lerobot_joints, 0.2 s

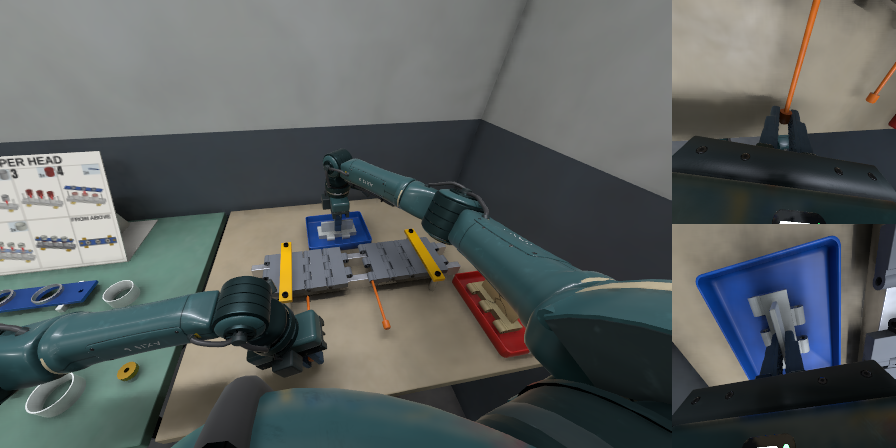R joints 73 22 -68 51 -112 91 -54, 612 -215 38, 0 0 -100, -98 18 0, 6. L joints 67 22 -89 124 -112 76 -90, 272 -42 41, -6 -34 -94, -17 -92 34, 14. Torso joints 375. Base. Camera 109 -29 493, 72 -26 -64, -34 -94 0
{"right_j1.pos": 72.6, "right_j2.pos": 22.1, "right_j3.pos": -68.5, "right_j4.pos": 51.0, "right_j5.pos": -111.7, "right_j6.pos": 90.8, "right_j7.pos": -54.2, "right_grip.pos": 5, "left_j1.pos": 66.7, "left_j2.pos": 21.8, "left_j3.pos": -88.6, "left_j4.pos": 123.6, "left_j5.pos": -112.0, "left_j6.pos": 75.7, "left_j7.pos": -90.2, "left_grip.pos": 12, "t1.pos": 375.2, "forward.pos": 0.0, "left.pos": 0.0, "turn_left.pos": 0.0}

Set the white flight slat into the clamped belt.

{"right_j1.pos": 73.0, "right_j2.pos": 22.2, "right_j3.pos": -68.4, "right_j4.pos": 51.2, "right_j5.pos": -111.5, "right_j6.pos": 91.2, "right_j7.pos": -54.1, "right_grip.pos": 0, "left_j1.pos": 66.7, "left_j2.pos": 21.8, "left_j3.pos": -88.6, "left_j4.pos": 123.6, "left_j5.pos": -112.0, "left_j6.pos": 75.7, "left_j7.pos": -90.2, "left_grip.pos": 0, "t1.pos": 375.2, "forward.pos": 0.0, "left.pos": 0.0, "turn_left.pos": 0.0}
